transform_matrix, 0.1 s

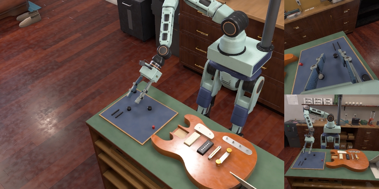R 542 -245 926, 80 -7 -59, -9 -100 0, 52. Base. Camera 1390 715 2097, -51 -54 -67, -68 73 -7
matrix: 0.589 -0.088 0.803 0.542 -0.056 -0.996 -0.068 -0.245 0.806 -0.004 -0.592 0.926; gripper: 0.052
base: 0.000 0.000 0.000

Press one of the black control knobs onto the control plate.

matrix: 0.589 -0.088 0.804 0.544 -0.054 -0.996 -0.069 -0.253 0.807 -0.003 -0.591 0.925
